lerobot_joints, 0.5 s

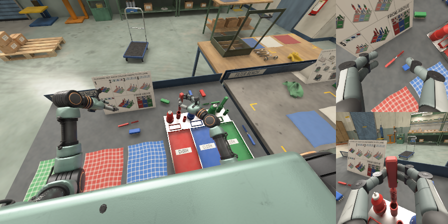R joints -11 10 110 59 -29 40, 564 -179 250, 89 42 -17, 43 -90 0, 17, tips 0 -17 145, 12 17 146, -12 17 146. L joints 17 19 105 37 -93 65, 575 254 249, 43 -30 -85, -58 -82 0, 61, tips 0 40 145, 12 -38 146, -12 -39 146. Torso joints 879. Base. Head -10 56. Camera 123 -12 788, 55 -10 -83, -17 -99 0
{"right_j1.pos": -11.3, "right_j2.pos": 9.7, "right_j3.pos": 110.4, "right_j4.pos": 59.3, "right_j5.pos": -28.7, "right_j6.pos": 40.1, "right_grip.pos": 13, "right_thumb_x.pos": 0.0, "right_thumb_y.pos": -16.9, "right_thumb_z.pos": 144.9, "right_index_x.pos": 11.5, "right_index_y.pos": 16.7, "right_index_z.pos": 146.4, "right_middle_x.pos": -11.5, "right_middle_y.pos": 16.7, "right_middle_z.pos": 146.4, "left_j1.pos": 17.2, "left_j2.pos": 19.2, "left_j3.pos": 105.3, "left_j4.pos": 36.6, "left_j5.pos": -92.8, "left_j6.pos": 65.1, "left_grip.pos": 49, "left_thumb_x.pos": 0.0, "left_thumb_y.pos": 39.9, "left_thumb_z.pos": 145.0, "left_index_x.pos": 11.5, "left_index_y.pos": -38.5, "left_index_z.pos": 146.3, "left_middle_x.pos": -11.5, "left_middle_y.pos": -38.8, "left_middle_z.pos": 146.2, "t1.pos": 878.7, "forward.pos": 0.0, "left.pos": 0.0, "turn_left.pos": 0.0, "pan.pos": -9.9, "tilt.pos": 56.1}

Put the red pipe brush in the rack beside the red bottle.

{"right_j1.pos": -11.6, "right_j2.pos": 8.9, "right_j3.pos": 107.5, "right_j4.pos": 64.1, "right_j5.pos": -27.0, "right_j6.pos": 34.1, "right_grip.pos": 2, "right_thumb_x.pos": 0.0, "right_thumb_y.pos": -1.4, "right_thumb_z.pos": 138.2, "right_index_x.pos": 11.5, "right_index_y.pos": 4.8, "right_index_z.pos": 142.0, "right_middle_x.pos": -11.5, "right_middle_y.pos": 3.9, "right_middle_z.pos": 141.6, "left_j1.pos": 17.2, "left_j2.pos": 19.2, "left_j3.pos": 105.3, "left_j4.pos": 36.6, "left_j5.pos": -92.8, "left_j6.pos": 65.1, "left_grip.pos": 49, "left_thumb_x.pos": 0.0, "left_thumb_y.pos": 40.1, "left_thumb_z.pos": 145.0, "left_index_x.pos": 11.5, "left_index_y.pos": -38.7, "left_index_z.pos": 146.3, "left_middle_x.pos": -11.5, "left_middle_y.pos": -39.1, "left_middle_z.pos": 146.3, "t1.pos": 878.7, "forward.pos": 0.0, "left.pos": 0.0, "turn_left.pos": 0.0, "pan.pos": -10.0, "tilt.pos": 56.1}
